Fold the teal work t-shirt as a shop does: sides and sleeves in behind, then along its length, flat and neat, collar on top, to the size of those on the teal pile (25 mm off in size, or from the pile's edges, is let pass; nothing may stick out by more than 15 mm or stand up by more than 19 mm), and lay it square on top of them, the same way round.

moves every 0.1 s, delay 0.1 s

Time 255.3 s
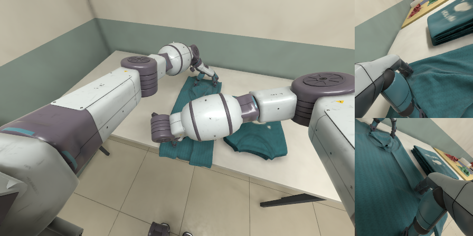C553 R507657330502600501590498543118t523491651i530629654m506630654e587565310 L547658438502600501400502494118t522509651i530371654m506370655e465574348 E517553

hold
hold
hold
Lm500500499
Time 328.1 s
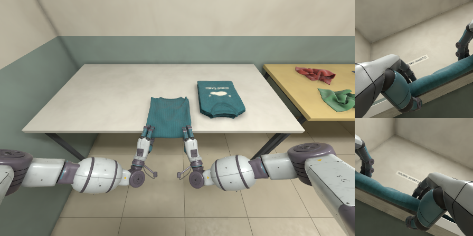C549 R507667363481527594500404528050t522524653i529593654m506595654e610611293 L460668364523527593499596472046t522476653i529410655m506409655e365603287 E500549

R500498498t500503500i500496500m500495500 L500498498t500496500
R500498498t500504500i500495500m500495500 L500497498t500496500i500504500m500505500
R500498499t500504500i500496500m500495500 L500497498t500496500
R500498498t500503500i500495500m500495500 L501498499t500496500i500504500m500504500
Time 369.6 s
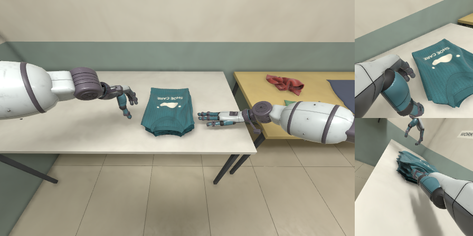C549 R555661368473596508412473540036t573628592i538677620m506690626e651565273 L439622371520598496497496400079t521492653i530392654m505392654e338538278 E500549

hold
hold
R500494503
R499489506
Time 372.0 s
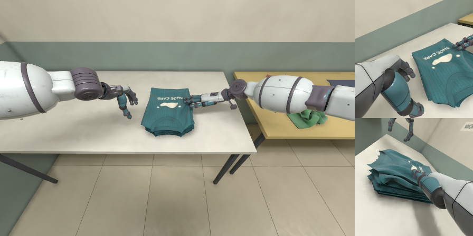C549 R534652393479598505411479540036t573628592i538677620m506690626e632560300 L439622371520598496497496400079t521492653i530392654m505392654e338538278 E500549

R500508500
R500505500
R502502500
R503502500
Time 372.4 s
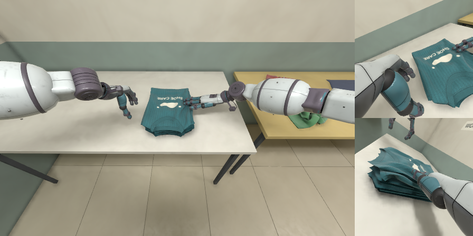C549 R534654393479598505411479540036t573628592i538677620m506690626e632562300 L439622371520598496497496400079t521492653i530392654m505392654e338538278 E500549

R505501500
R505501500
R506500500
R505500500
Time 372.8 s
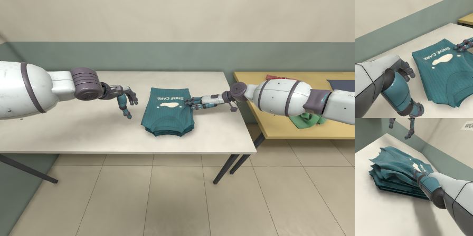C549 R536655393479598505411479540036t573628592i538677620m506690626e633563299 L439622371520598496497496400079t521492653i530392654m505392654e338538278 E500549

R503500500
hold
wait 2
R502501500
R504501500
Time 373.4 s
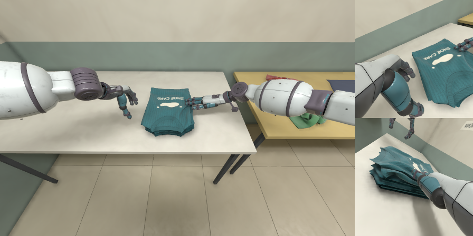C549 R537655393479598505411479540036t573628592i538678620m506690626e633563298 L439622371520598496497496400079t521492653i530392654m505392654e338538278 E500549

R506501500e502496499
R506501500e502496499
R505501500e502499499
R504501500e502501498
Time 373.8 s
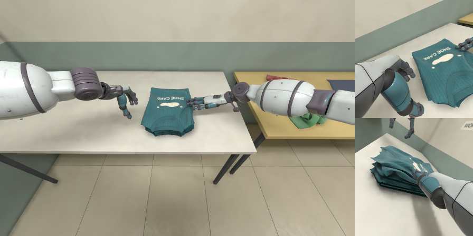C549 R539655393479598505411479540036t573628592i538678620m506690626e634562298 L439622371520598496497496400079t521492653i530392654m505392654e338538278 E500549

R503500500500500499500e501500499
hold
Rm500499500
hold
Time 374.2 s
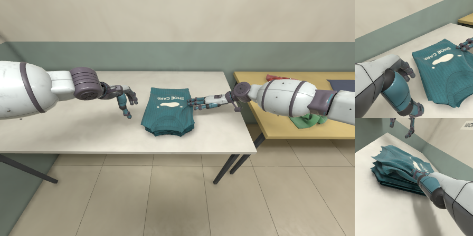C549 R540655393480598506411479540036t573628592i538678620m506690626e635562297 L439622371520598496497496400079t521492653i530392654m505392654e338538278 E500549

hold
hold
hold
R501497500
R502493499
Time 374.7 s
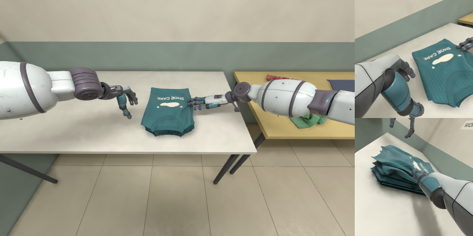C549 R540655393480598505411479540035t573628592i538678620m506689625e635562297 L439622371520598496497496400079t521492653i530392654m505392654e338538278 E500549

R504491499
R505492498
R507494496
R509496493
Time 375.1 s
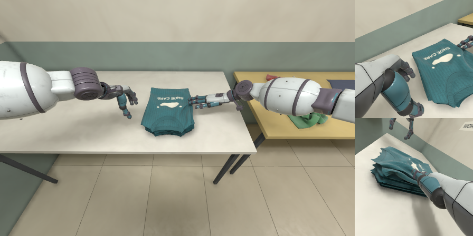C549 R542651392480598506411479540035t573628592i538678620m506689625e637560295 L439622371520598496497496400079t521492653i530392654m505392654e338538278 E500549

R514498484500500501500
R518499476501500502500e520498476
R518500470501500503500e522498472
R516501469
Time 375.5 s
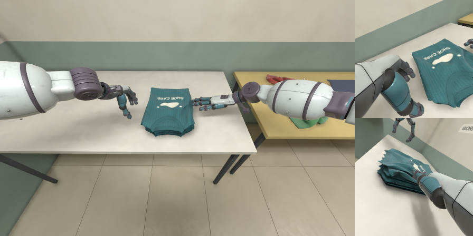C549 R549650384478597507411477540035t573628592i538678620m506689625e645559286 L439622371521598496497496400079t521492653i530392654m505392654e338538278 E500549

R512505470500500502500
R508507473500499502500
R507511475499499502500
R506513477499499502500e508505485
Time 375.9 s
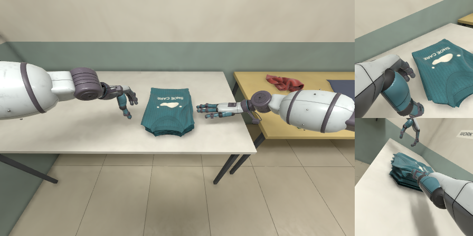C549 R553653372475597507412475540035t573628592i538678620m506689625e651561275 L439622371521598496497496400079t521492653i530392654m505392654e338538278 E500549

R505515479e506505488
R503516480500498501500e504507490
R502515482499498501500
R501513487499499501500
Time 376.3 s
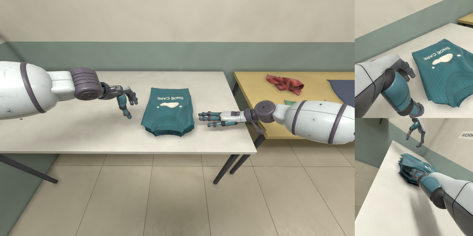C549 R555659362473596507411473538035t573628592i538678620m506689625e653563270 L439622371520598496497496400079t521492653i530392654m505392654e338538278 E500549

R500508493
R500503497
hold
hold
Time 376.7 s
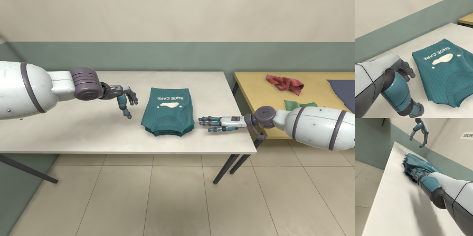C549 R555662359473596506411473538035t573628592i538678620m506689625e653565269 L439622371520598496497496400079t521492653i530392654m505392654e338538278 E500549

R497500501
R494500501
R493501501
R492501502
R491500502
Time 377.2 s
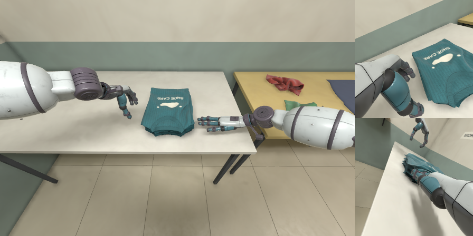C549 R553662360473596506411473538035t573628592i538678620m506689625e652565271 L439622371520598496497496400079t521492653i530392654m505392654e338538278 E500549

R491500501
R491499500
R491499500
R490498501
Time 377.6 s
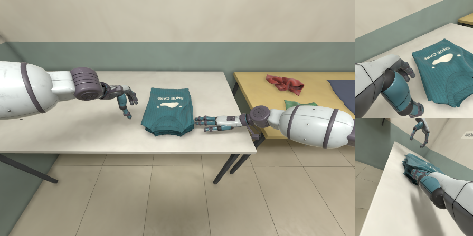C549 R549662360473596506411473538035t573628592i538678620m506689625e651565273 L439622371520598496497496400079t521492653i530392654m505392654e338538278 E500549

R490498501e497497507
R491498501e497497507
R492499500e497498505
R492499500e497499505
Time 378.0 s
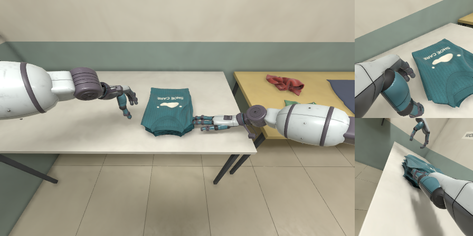C549 R545661361473596506411473538035t573628592i538678620m506689625e650564276 L439622370520598496497496400079t521492653i530392654m505392654e338538278 E500549

R492499500e497499505
R493501500e497500505
R494499501
R496500500
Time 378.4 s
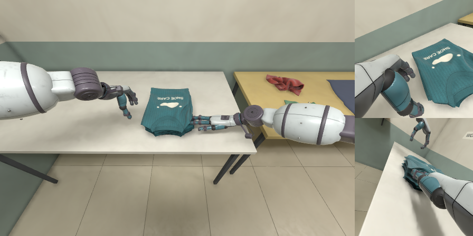C549 R541661361473596506412473538035t573628592i538678620m506689625e649564278 L439622371520598496497496400079t521492653i530392654m505392654e338538278 E500549

hold
hold
hold
hold
R505500500
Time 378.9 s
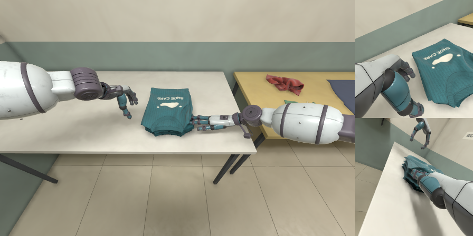C549 R541661361473596506411473538035t573628592i538678620m506689626e649564278 L439622371520598496497496400079t521492653i530392654m505392654e338538278 E500549

R510500500
R513500500
R514500501
R515500502
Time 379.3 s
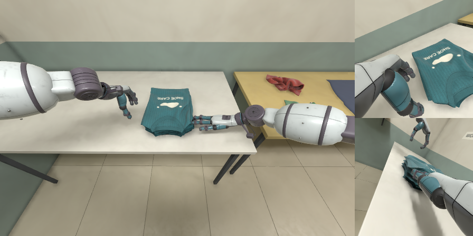C549 R545661361473596506411473538035t573628592i538678620m506689626e650565275 L439622371520598496497496400079t521492653i530392654m505392654e338538278 E500549

R515499502
R514495504
R512491506500501499500e503492498
R510490506e502489501
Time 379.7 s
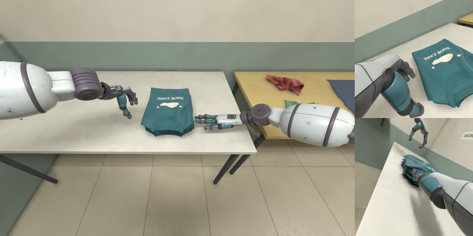C549 R551659362473596506412473538035t573628592i538678620m506689626e652564272 L439622371520598496497496400079t521492653i530392654m505392654e338538278 E500549

R508491506499501499500e501491501
R505495504e501496499
hold
hold
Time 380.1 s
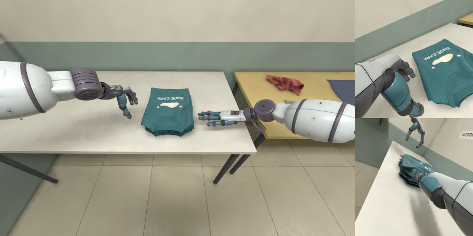C549 R554656364474596506412474539035t573628592i538678620m506689626e652562272 L439622371520598496497496400079t521492653i530392654m505392654e338538278 E500549

hold
R500503509
R499506517501500500500
R498508520501501500500
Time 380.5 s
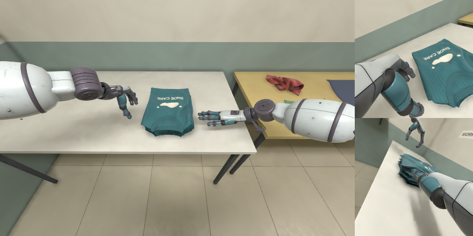C549 R554657367474596505412474539035t573628592i538678620m506689626e651563275 L439622371520598496497496400079t521492653i530392654m505392654e338538278 E500549

R498508521501501500500
R499508520
R498506518501500500500e491506512
R498506515502501500500e492504511
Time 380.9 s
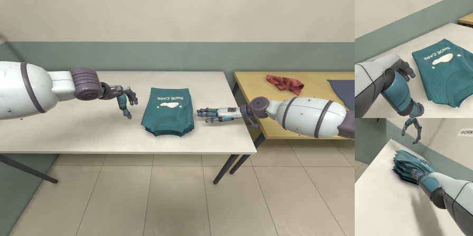C549 R554661376474596506412473539035t573628592i538678620m506689626e647567280 L439622371520598496497496400079t521492653i530392654m505392654e338538278 E500549

R496505513
R496504510
R495503507
R494502505500500500500
